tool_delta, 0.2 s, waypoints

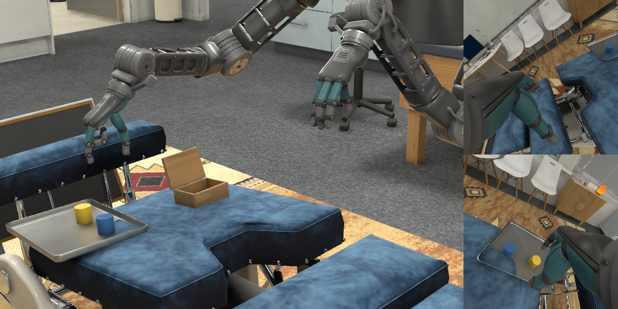R -300 603 1641, 8 99 -9, -85 2 -52, 49, tips 15 3 125, 15 90 125, 6 43 74, -10 40 66. L 194 462 1462, 0 100 0, 62 0 78, 96, tips 15 12 123, 21 -106 124, 4 -106 125, -13 -107 122. Base. Camera 1270, -1 35 94, 100 2 0

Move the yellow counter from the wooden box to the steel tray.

done
